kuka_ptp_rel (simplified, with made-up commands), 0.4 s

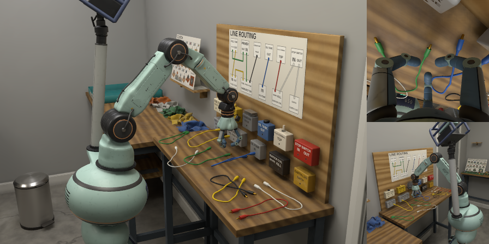R joints -7 29 99 -1 45 98, 495 61 54, 0 0 -100, -1 -100 0, 32, tips 0 -25 133, 21 12 132, -20 12 133. Torso joints 280. Base. Camera -287 -1497 714, 33 90 -29, 94 -35 -2

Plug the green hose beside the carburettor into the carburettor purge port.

PTP_REL {A1 0.00, A2 -0.47, A3 -0.08, A4 0.01, A5 0.54, A6 -0.01}
GRIP(33.3)
